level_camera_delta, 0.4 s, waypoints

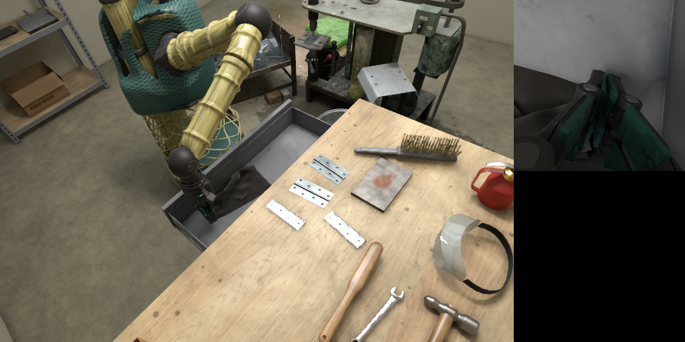R -267 878 549, 9 99 -14, -87 1 -50, 2. Camera 1673, -10 77 63, 99 13 0

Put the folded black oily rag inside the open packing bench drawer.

R501506499502500495501
